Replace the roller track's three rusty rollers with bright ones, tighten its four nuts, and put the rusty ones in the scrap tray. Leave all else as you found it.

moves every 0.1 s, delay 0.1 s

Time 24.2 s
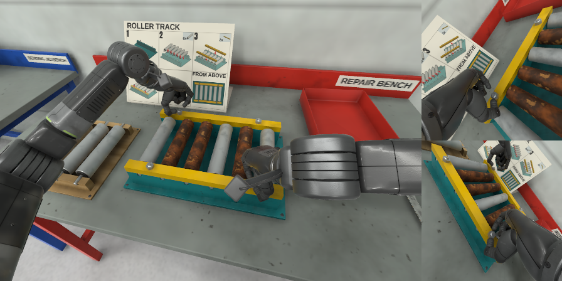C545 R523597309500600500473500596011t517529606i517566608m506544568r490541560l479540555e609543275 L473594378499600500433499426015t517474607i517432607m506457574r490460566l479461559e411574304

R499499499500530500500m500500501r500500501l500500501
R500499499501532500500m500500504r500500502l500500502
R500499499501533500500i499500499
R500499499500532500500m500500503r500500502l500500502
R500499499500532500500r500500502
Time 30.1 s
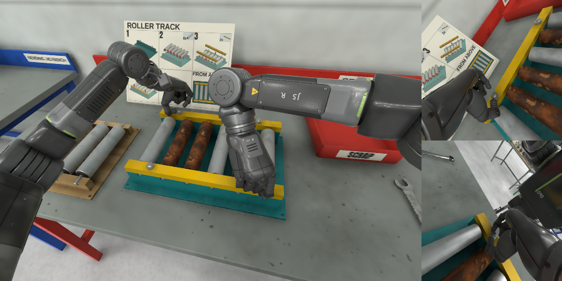C545 R524597310501600500538500407005t518533606i518561608m507545563r490542556l478542551e574539291 L473594377499600500433500426015t517474607i517432607m506457574r490460566l479461559e411573304

R501499499500484500500
R501499499500484500500
R501499499500484500500
R500499499500484500500
R501499499500484500500
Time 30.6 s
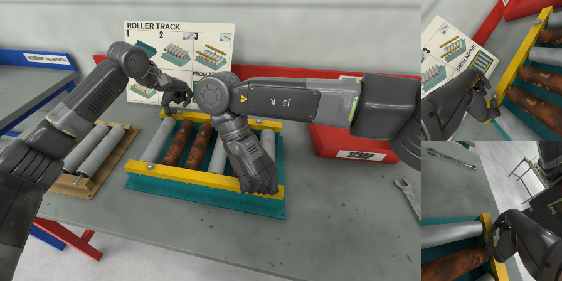C545 R524597310500600501563500422005t518533606i518561608m507545563r490542556l478542551e571539291 L473594377499600500433500426015t517474607i517432607m506457574r490460566l479461559e411573304

R501499498500484500500
R501499498500484500500
R500499498500484500500
R500499499500484500500
R500499499500484500500
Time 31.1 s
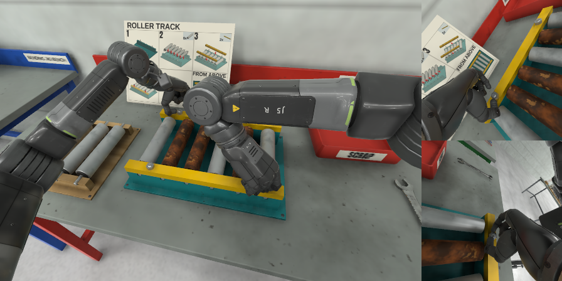C545 R523597310500600500583500444005t518532606i518560608m507545563r490542556l478542551e569537291 L473594377499600500433499426015t517474607i517432607m506457574r490460566l479461559e411573304

R501499498500485500500
R501499498500484499500
R501499499500484499500
R501499499500484500500
R501499499500487500500
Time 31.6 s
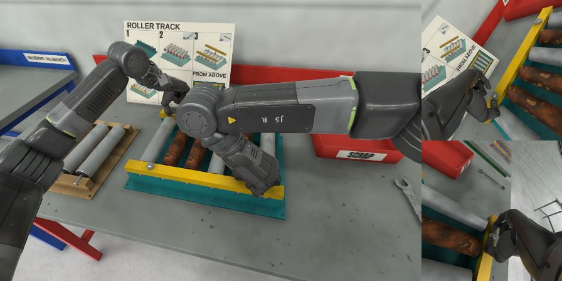C545 R523597310501600500595499470005t519532606i518560608m507545563r490542556l478542551e568535291 L473594377499600500433500426015t517474607i517432607m506457574r490460566l479461559e411573304

hold
R501500499501498500500
hold
hold
R501499499500494500500
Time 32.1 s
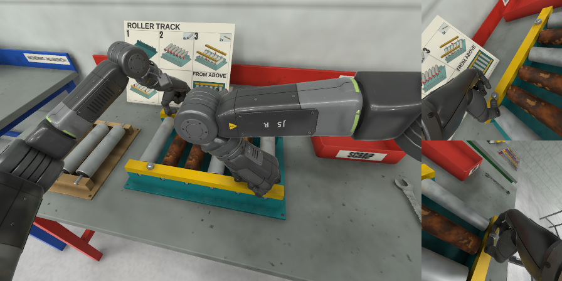C545 R523597310501600501598500478005t518532606i518560608m507545563r490542556l478542551e569534291 L473594377499600500433500426015t517474607i517432607m506457574r490460566l479461559e411573304

R501499499500479500500
R501499499500467500500
R500499498500463500500
R500499498500463500500
R501499498500463500500
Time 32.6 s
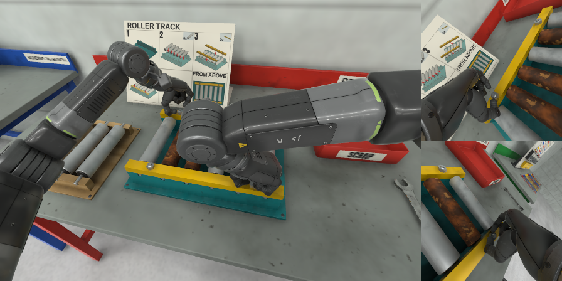C545 R523597310500600501597500524006t519532606i518560608m507545563r490542556l478542551e572532289 L473594377499600500433500426015t517474607i517432607m506457574r490460566l479461559e412573304

R500499499500462500500
R500499499500462499500
R501499499500462500500
R501499499500463500500
R501499499500463500500
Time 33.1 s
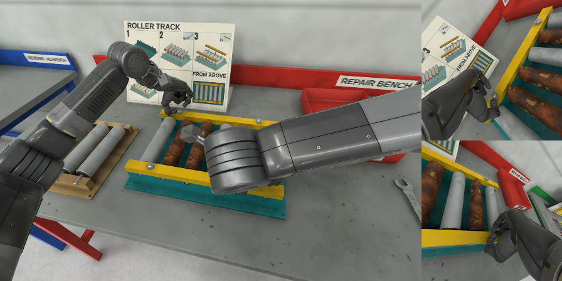C545 R522597310500600500560500580006t519532606i518560608m507545563r490542556l478542551e582529286 L473594378499600500433500426015t517474607i517432607m506457574r490460566l479461559e412574304

R501499499500463500500
R501499499500464500500
R501499499500465500500
R501499499500465501500
R501499499500466501500
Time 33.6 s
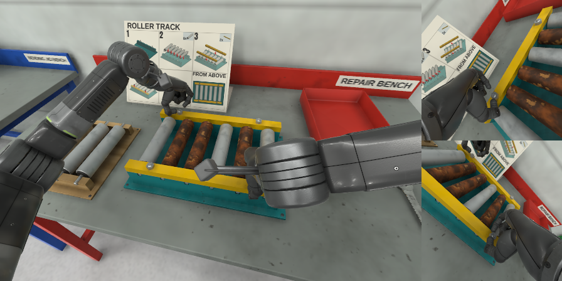C545 R522597310501600500505500600006t519532606i518560608m507545563r490542556l478542551e598530279 L473594378499600500433500426015t517474607i517432607m506457574r490460566l479461559e411574305

R501499499500467501500t498505497r500501500
R501499499500467500500
R501499499500468500500
R501499499500476501500
R501499500500489501500
